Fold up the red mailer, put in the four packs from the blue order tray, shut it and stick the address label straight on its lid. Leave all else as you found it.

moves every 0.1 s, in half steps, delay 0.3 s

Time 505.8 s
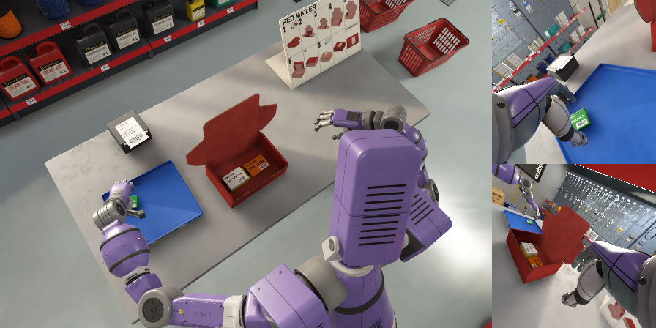C564 R585758407467594511411466529057t515511625i521583625m504583625r487584622e662768357 L419795354501600504517504402071t515497625i522410626m504410625r487410621e463745267

hold
hold
hold
L500502500t500498500i499501500m500503500r500504500
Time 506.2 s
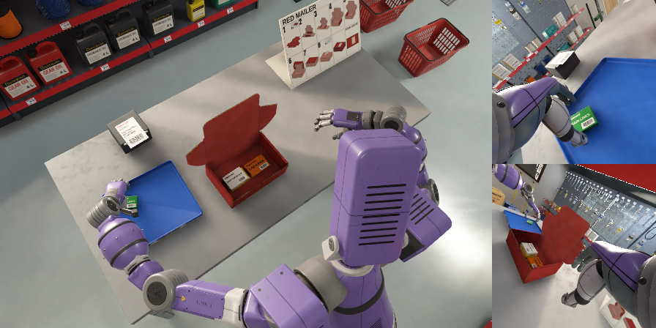C564 R585758408467594511411466529057t515511625i521583625m504583625r487584622e662768357 L414799357500600504515504401071t515497625i522410626m504410625r487410621e465746277

L500506500t500496500i499503500m500505500
L500510500
L498512500t500496500i500503500
L498512500498502500500t500499500i500499500
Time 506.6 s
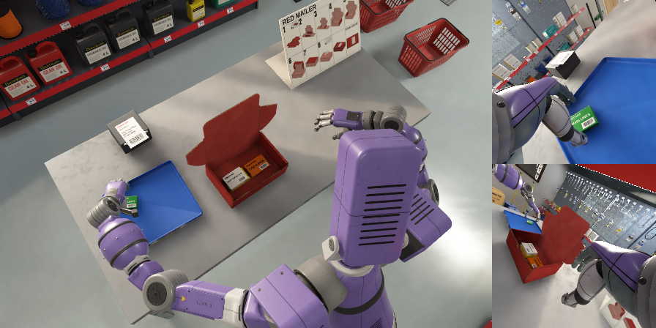C564 R585758407467594511411466529057t515511625i521583625m504583625r487584622e662768357 L414799357500600504515504401070t515496625i521411626m504412625r487413621e465746277

L500512502i500499500
L500510500t500499500m500501500
L500510500t500492500i500504500m500503500
L500512500t501485499i500508500m500505499
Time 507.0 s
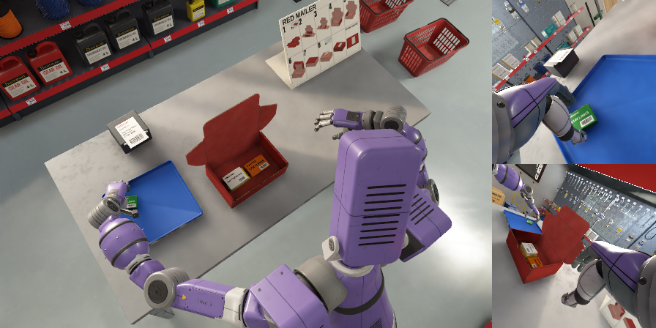C564 R585758407467594511411466529057t515511625i521583625m504583625r487584622e662768357 L414802357500600503514503401063t515492625i521413626m504415625r487414621e465746279

L500512500t500501500i500500499m500499500
L500512500498500500500i500499500
L500510502
L500506500
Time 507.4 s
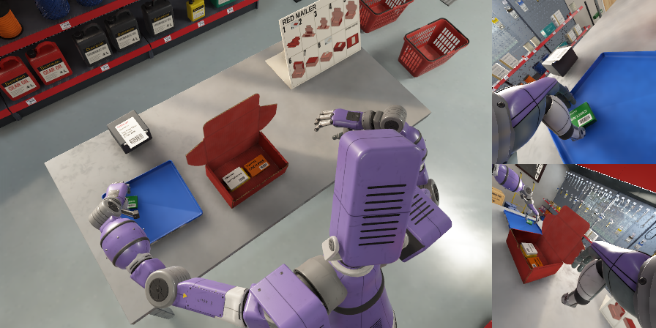C564 R585758407467594511411466529057t515511625i521583625m504583625r487584622e662768357 L414804357499600503514503401049t516482624i521418626m504419625r487414621e466747280

L498504500
hold
L500502500
L500502500
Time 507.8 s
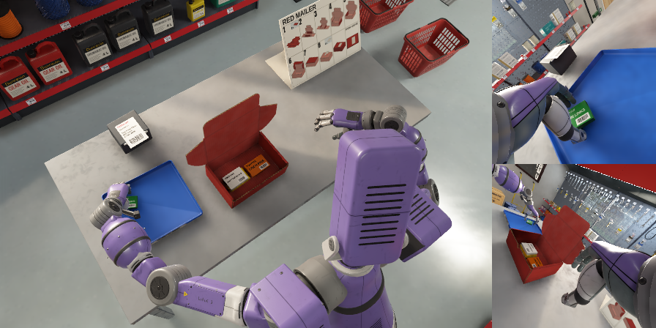C564 R585758408467594511411466529057t515511625i521583625m504583625r487584622e662768357 L414806357499600502514502401060t515491625i521415626m504415625r487414621e466748281

L500504500
hold
L500500500
hold
hold
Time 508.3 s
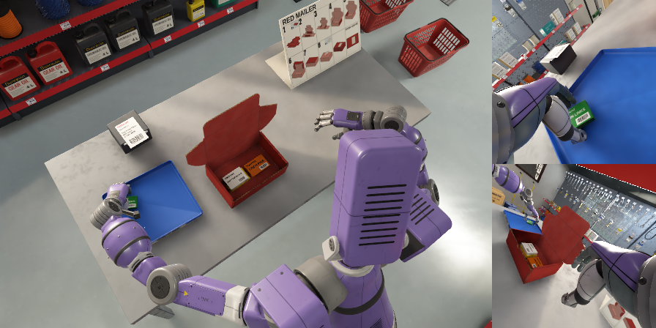C564 R585758407467594511411466529057t515511625i521583625m504583625r487584622e662768357 L414806357499600502514502401061t515491625i521415626m504415625r487414621e466748281

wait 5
L502498500
hold
L500500500
hold
hold
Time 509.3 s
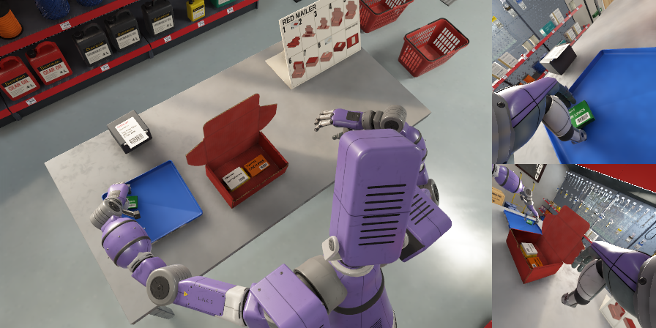C564 R585758407467594511411466529057t515511625i521583625m504583625r487584622e662768357 L414806357499600502514502401061t515491625i521415626m504415625r487414621e466748281

Lt500498500i500501500m500503500r500503500
Lt500492500i500507500m500508500r500509500
Lt500489500i500511500m500512500r500512500
Lt500489500i500511500m500512500r500512500
Lt500490500i500512500m500512500r500512500
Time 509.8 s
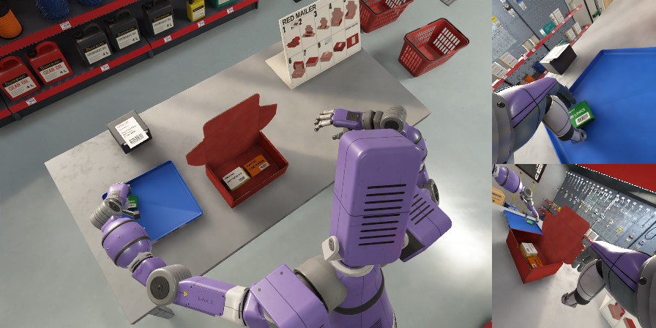C564 R585758407467594511411466529057t515511625i521583625m504583625r487584622e662768357 L414806357499600502514502401059t515490625i521416626m504417625r487416621e466748281

Lt500497499i500502499m500500499r500499500
Lt500487497i500504498m500500498r500501500
Lt501478495i500507498m500502498r501502500
Lt501478495i500510498m500505498r501502500
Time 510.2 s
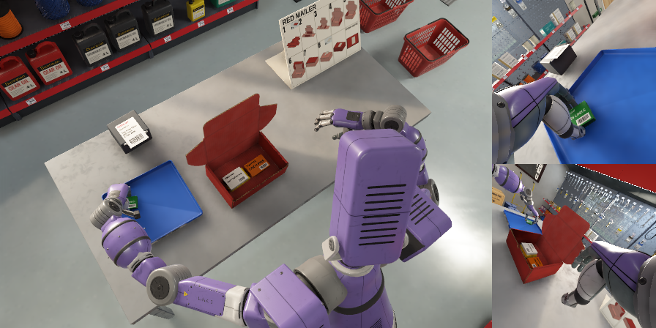C564 R585758407467594511411466529057t515511625i521583625m504583625r487584622e662768357 L414806357499600502514502401041t515484625i521428626m504428626r487429622e466748281

Lt500478495i500514497m501508498r501504499
Lr500504499
hold
hold
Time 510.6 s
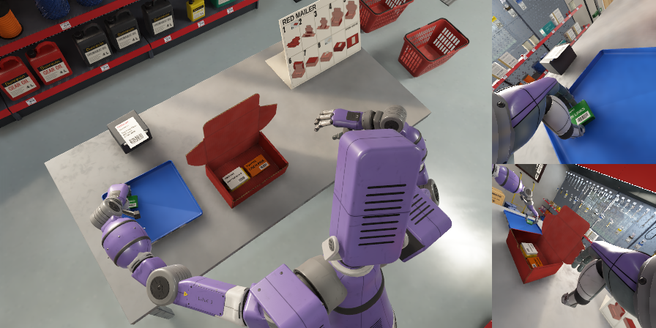C564 R585758407467594511411466529057t515511625i521583625m504583625r487584622e662768357 L414806357499600502514502401040t516481624i521426625m504426625r488427622e466748281

hold
L500486498
L502470498
L507450495502496500500
L518442490502494498500
L531446482500492500500
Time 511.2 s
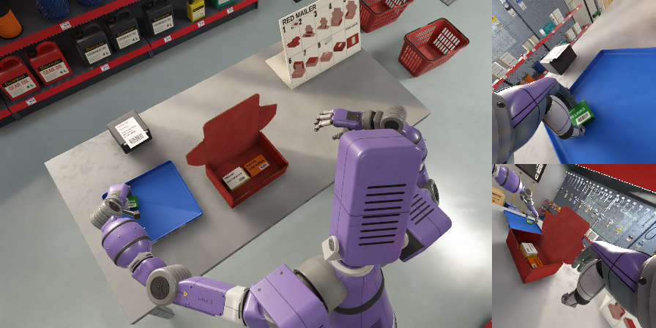C564 R585758408467594511411466529057t515511625i521583625m504583625r487584622e662768357 L414805357499600502514502401040t516481624i521427625m504427625r487427622e466747280

L543456479500492500500
L553464477502492500500
L557468478502492498500
L562472484500490498500
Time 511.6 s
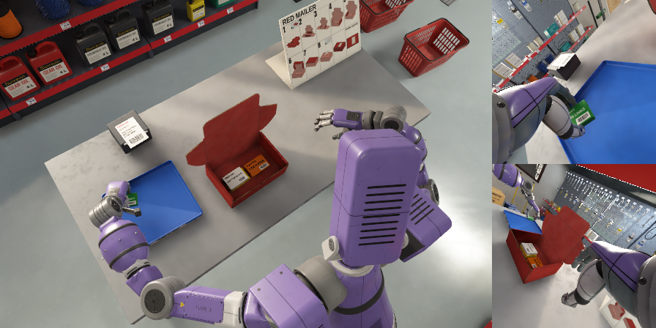C564 R585758408467594511411466529057t515511625i521583625m504583625r487584622e662768357 L417794355499600503518503402040t516481624i521427625m504427625r487427622e464745271

L565476489500490498500
L568480493500490498500
L570480494500490500500
L567482499500490500500t499479495m500507499
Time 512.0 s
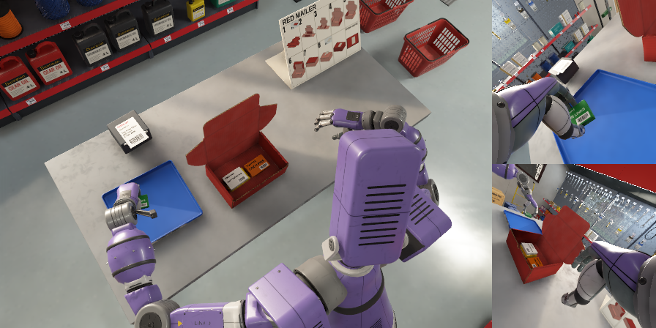C564 R585758407467594511411466529057t515511625i521583625m504583625r487584622e662768357 L429787351499600503525503403040t516481624i521427625m504427625r487427622e463743258

L566484503500490498500
L566486503500490498500e500496498
L564486506500490500500
L563486510500490500500
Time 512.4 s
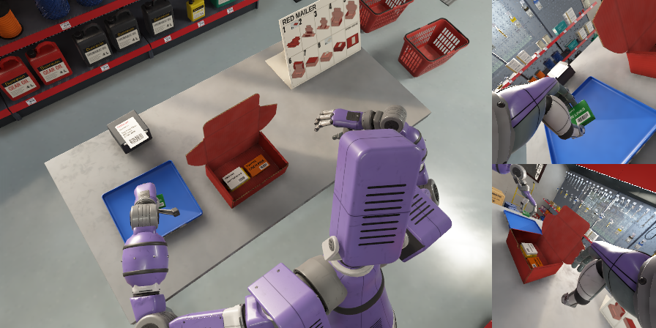C564 R585758407467594511411466529057t515511625i521583625m504583625r487584622e662768357 L443783350498600503532504405040t516481624i521427625m504427625r487427622e463742252

L566490515500490498500
L564492522500490498500
L562494526500490500500
L561496531500492500500
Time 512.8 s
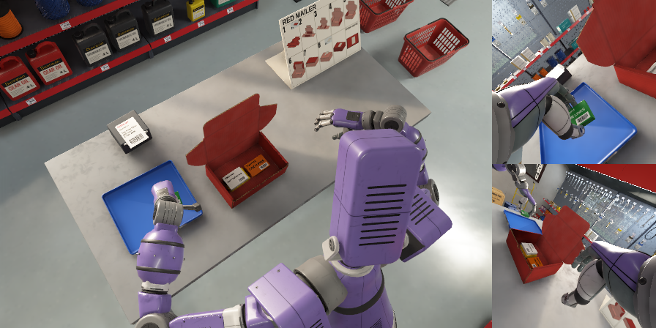C564 R585758407467594511411466529057t515511625i521583625m504583625r487584622e662768357 L457780351498600503539504408040t515481624i521427625m504427626r487427622e463742252

L562498537500492500500
L561500539500494500500
L560500537498494500500e513516563
L558500537
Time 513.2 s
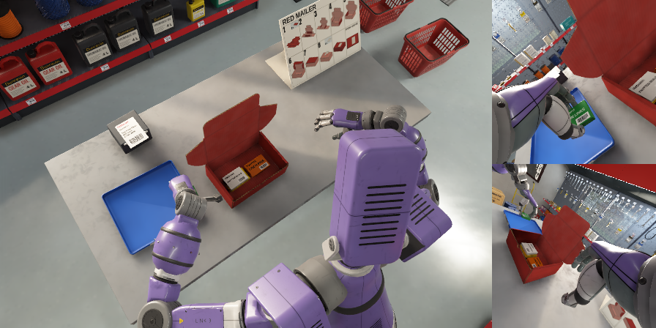C564 R585758407467594511411466529057t515511625i521583625m504583625r487584622e662768357 L470779357498600503546504411040t515481624i521427625m504427626r487427622e464747261

L556498538500496500500
L556500538500494500500
L554500536500494500500
L554500536500494500500
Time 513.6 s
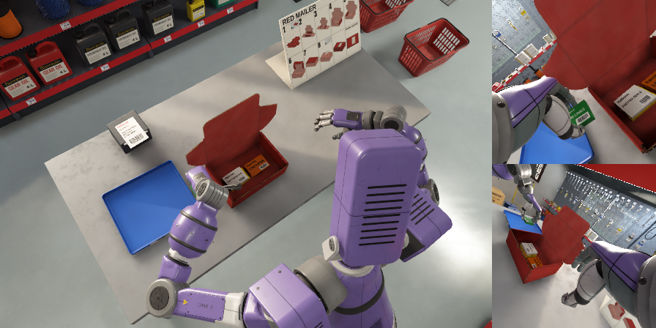C564 R585758407467594511411466529057t515511625i521583625m504583625r487584622e662768357 L483779365498600503549503413040t515481624i521427625m504427626r487427622e467751275

L556500538500494500500
L557498540500496500500t499478495i500512498m500507498r501504499e531504563
L557500540500496500500
L557500540500494500500
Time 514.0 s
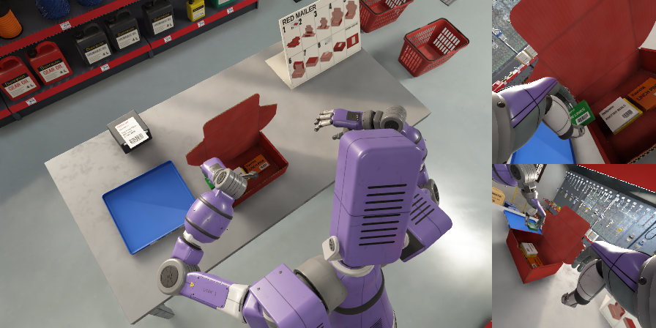C564 R585758407467594511411466529057t515511625i521583625m504583625r487584622e662768357 L495779373498600503553503415040t515481624i521427625m504427626r487427622e472754288

L559500539500494500500
L557498540500494500500
L556498538500494500500e541494553
L556502538
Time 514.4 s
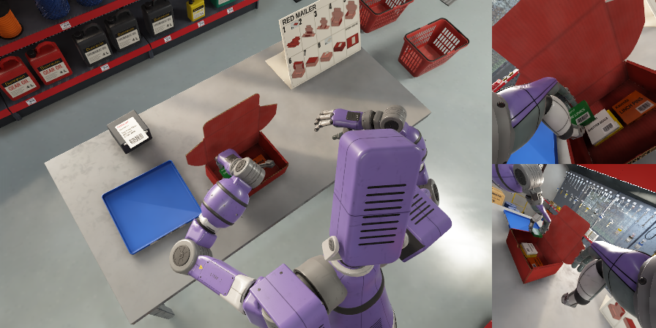C564 R585758407467594511411466529057t515511625i521583625m504583625r487584622e662768357 L507779381498600502556503418040t515481624i521427626m504427626r488427622e480756301

L555506538500498500500
L553514538
L548522537
L536540527502500500500
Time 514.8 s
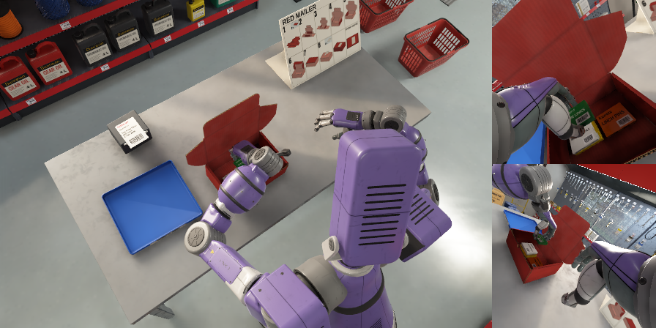C564 R585758408467594511411466529057t515511625i521583625m504583625r487584622e662768357 L518779390498600502560503420040t515481624i521427626m504427626r488427622e489755313

L525552515
L514550507e511516496
L505538503
L498518502
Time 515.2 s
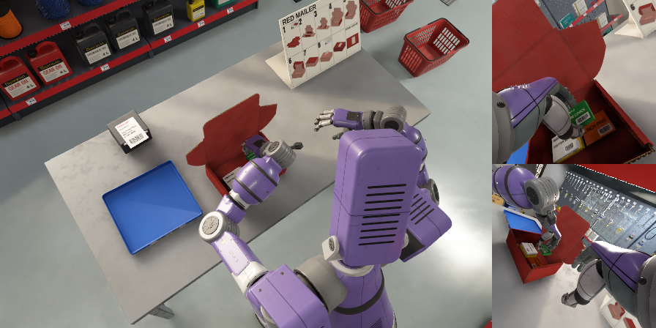C564 R585758408467594511411466529057t515511625i521583625m504583625r487584622e662768357 L528784397498600502560502420040t515481624i521427626m504427626r488427622e498756319

hold
L500500500
hold
hold
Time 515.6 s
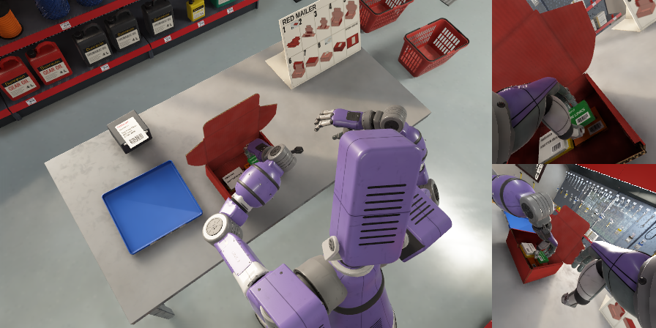C564 R585758408467594511411466529057t515511625i521583625m504583625r487584622e662768357 L530793398498600502560503420040t515481624i521427626m504427626r488427622e500759318

Lt501479496i499512498r500505498
hold
hold
L500500500t500477495r500503499
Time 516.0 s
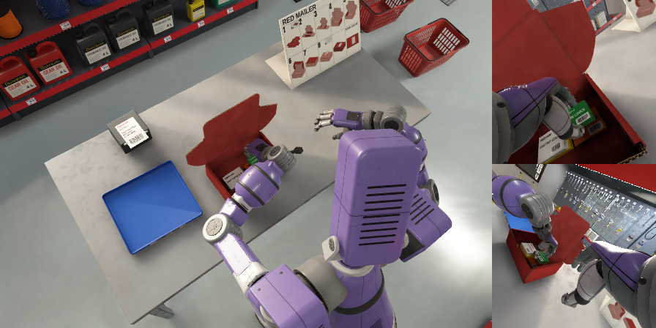C564 R585758407467594511411466529057t515511625i521583625m504583625r487584622e662768357 L530793398498600502560503420040t515481624i521427626m504427626r488427622e500759318

L500504500
L500508500
L500510500
L500512500
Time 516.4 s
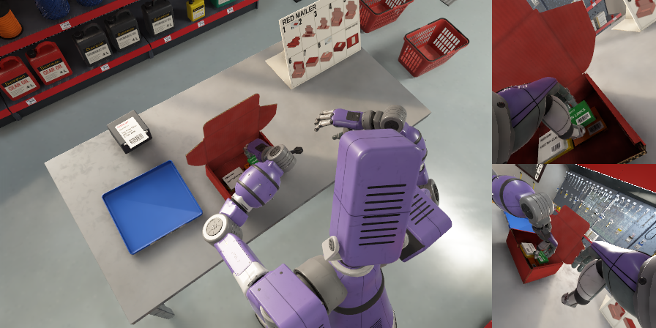C564 R585758407467594511411466529057t515511625i521583625m504583625r487584622e662768357 L530793398498600502560503420040t515482624i521427626m504427625r488428621e500759318

L500512500
L500512500
L500510500
L500512500
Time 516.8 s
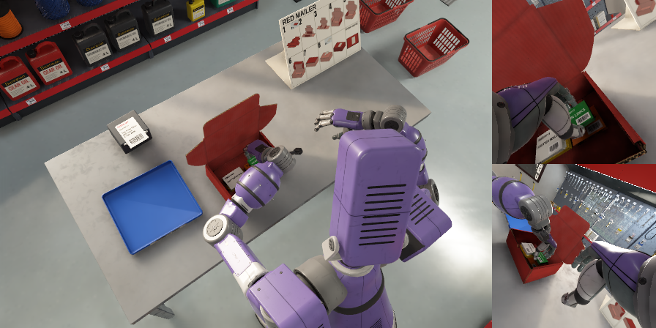C564 R585758407467594511411466529057t515511625i521583625m504583625r487584622e662768357 L530795398499600502560503420040t515482624i521427626m504427625r488428621e500760318

L500510500
L500510500
L502510500
L502510500
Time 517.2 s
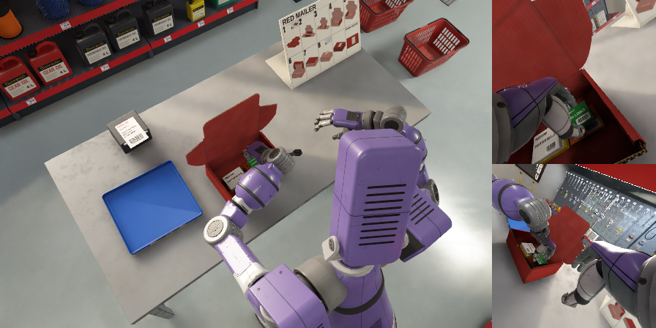C564 R585758407467594511411466529057t515511625i521583625m504583625r487584622e662768357 L530797398498600502560503420040t515482624i521427626m504427625r488428621e500761317

L500510500
L500510498
L500510498
L500508500
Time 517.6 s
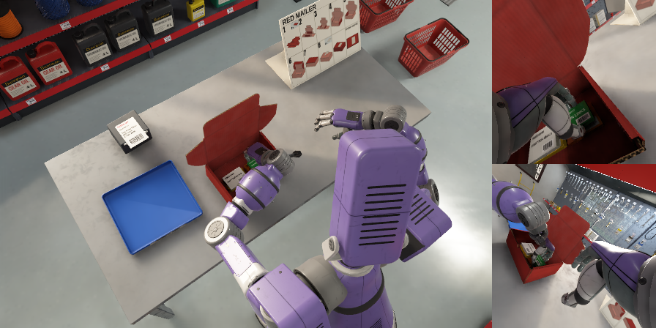C564 R585758407467594511411466529057t515511625i521583625m504583625r487584622e662768357 L530800398499600502560503420040t515482624i521427626m504427625r488428621e501762317

L500506500
L500504500
L500504500
hold
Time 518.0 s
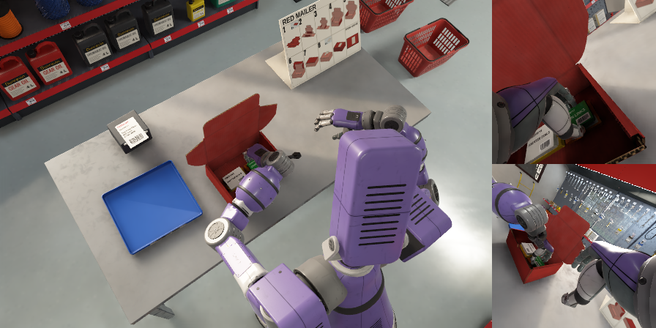C564 R585758407467594511411466529057t515511625i521583625m504583625r487584622e662768357 L530802398498600502560503420040t515482624i521427626m504427625r488428621e501763316

L500502500
L500502500
L500504500
L500506500
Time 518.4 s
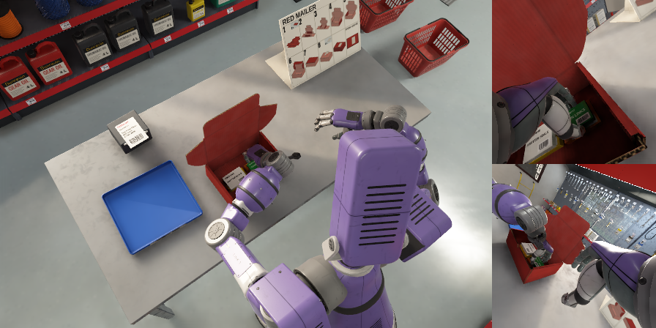C564 R585758407467594511411466529057t515511625i521583625m504583625r487584622e662768357 L530803398498600502560503420040t515482624i521427626m504427625r488428621e501763316

L500500500
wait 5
Lt500482496i500509498m501505498r500502500
Lt500493499i500504499m500502499r500501500
Lt500501500i500499500m500499500r500499500
Lt500501500i500499500r500499500
Lt500501500i500498500m500498500r500498500
Lt500502500i500498500m500498500r500497500
Lt500505500i500494500m500495500r500495500
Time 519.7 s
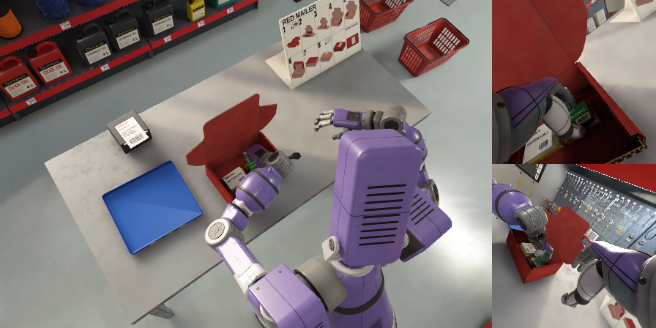C564 R585758407467594511411466529057t515511625i521583625m504583625r487584622e662768357 L530803398498600502560503420043t515484624i521426626m504426625r487427621e501763316

Lt500508500i500491500m500492500r500491500
Lt500504500i500493500m500493500r500493501
hold
hold
hold
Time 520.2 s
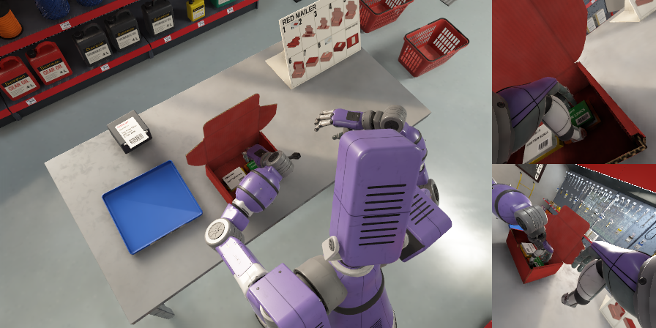C564 R585758407467594511411466529057t515511625i521583625m504583625r487584622e662768357 L530803398498600502560503420054t515489625i521420626m504421625r487421621e501763316

L500486502
L500470502
L500450500500498502500
L500438498
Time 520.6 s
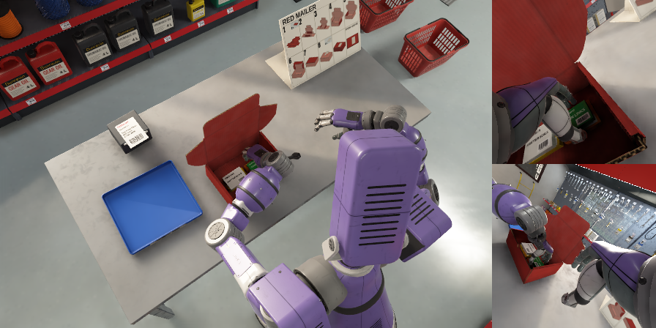C564 R585758407467594511411466529057t515511625i521583625m504583625r487584622e662768357 L530803398498600502560503420059t515490624i521416626m504417625r487417622e501763316

L499430496505500503500
L498432492507500505500
L498430488507500507500e485472509
L497430486507500507500
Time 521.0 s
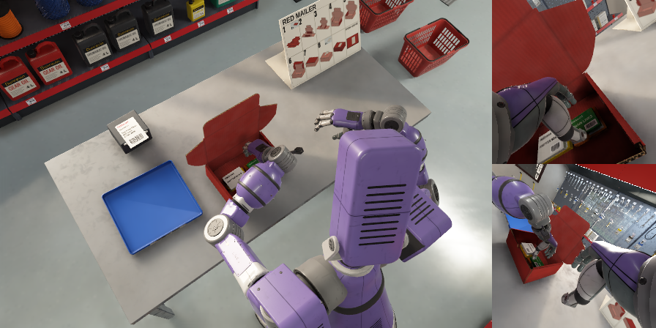C564 R585758407467594511411466529057t515511625i521583625m504583625r487584622e662768357 L530791398498600503561504421059t515490624i521416626m504417625r487417622e501760318

L493432485507500507500
L489438486507500507500e483474505
L487434488507500507500e473454509
L486432491507500507500e465436509
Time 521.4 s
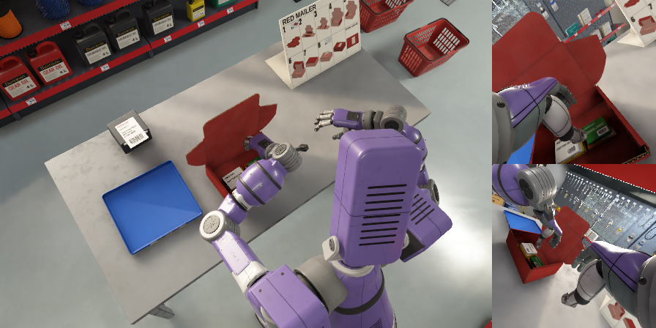C564 R585758407467594511411466529057t515511625i521583625m504583625r487584622e662768357 L529776396493599509560512421059t515490624i521416626m504417625r487417622e498755320

L484430491507500507500e463424507
L482430491507500505500e464420505
L485432495507500505500e470420502
L483432497507500507500e473416497
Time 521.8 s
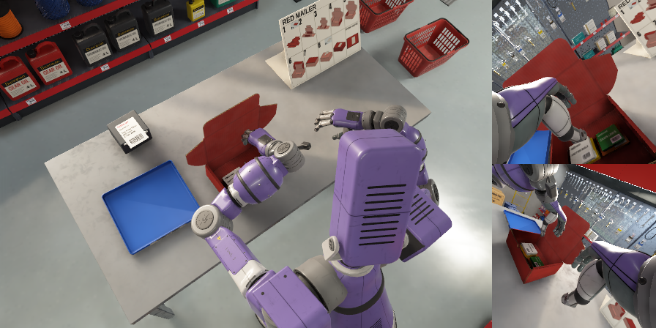C564 R585758407467594511411466529057t515511625i521583625m504583625r487584622e662768357 L526762394488598515559520422059t515490624i521416626m504417625r487417622e492746321

L481432498507500507500e474414493
L479436496507500507500e477420488
L477434498509500506500
L473434499509500506500
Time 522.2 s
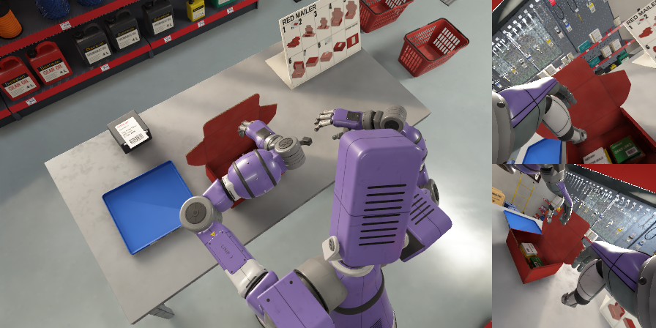C564 R585758407467594511411466529057t515511625i521583625m504583625r487584622e662768357 L522748393483596521558527423059t515490624i521416626m504417625r487417622e486729321

L469442506507500503500e487466486
L463444518505500503500
L458450527
L454460534503500504500
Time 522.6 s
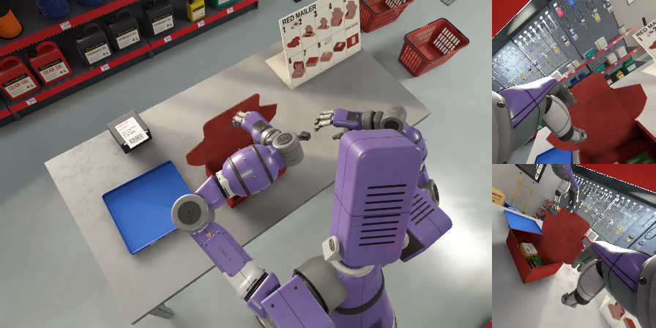C564 R585758407467594511411466529057t515511625i521583625m504583625r487584622e662768357 L517734392479594527557534425059t515490624i521416626m504417625r487417622e482716319

L451478542
L454492546
L463504540502500500500
L473506530
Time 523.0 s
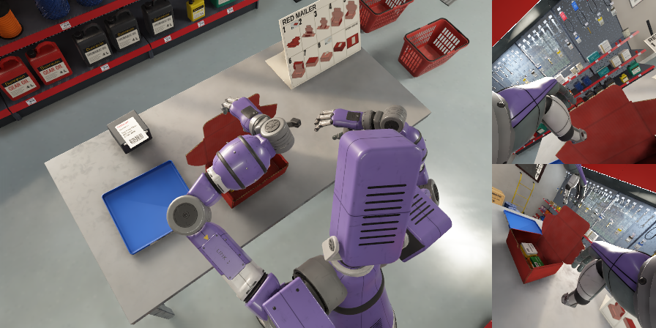C564 R585758407467594511411466529057t515511625i521583625m504583625r487584622e662768357 L508725399477593529556537426059t515490624i521416626m504417625r487417622e480711316

L487504517
hold
hold
hold
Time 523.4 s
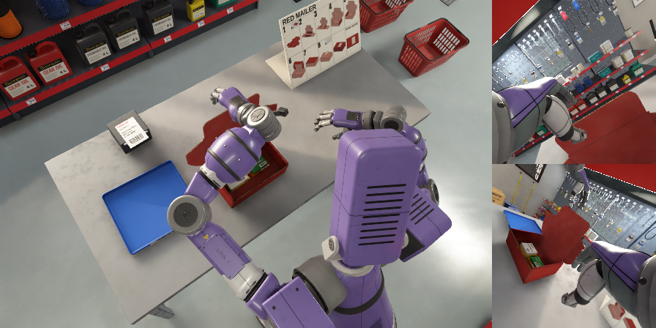C564 R585758408467594511411466529057t515511625i521583625m504583625r487584622e662768357 L501725406478593529556537426059t515490624i521416626m504417625r487417622e480711317

L498504500t500493500i500504500m500506500r500506500
L498508500t500487500i500510500m500511500r500511500
L500512500t500487500i500511500m500512500r500512500e497500496
L500512500t500495500i500510500m500505500r500505500
L500512500t500497500m500504500r500504500
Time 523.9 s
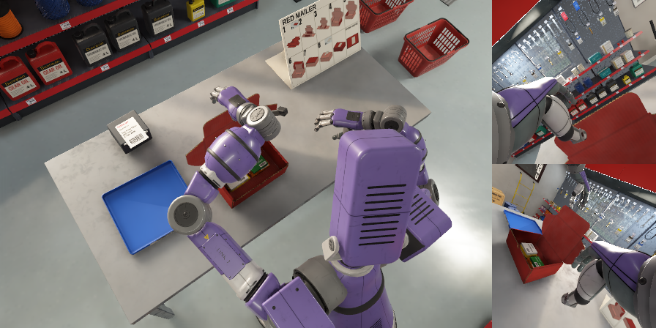C564 R585758407467594511411466529057t515511625i521583625m504583625r487584622e662768357 L501725406477593530556537426056t515489625i521417626m504418625r487418622e480712317

L500514500t500499499i500503499m500501499
L500512500t500491498i500505498m500504499
L500510502t500499500i500502500m500501500
L500510502t500495499i500504500m500501500
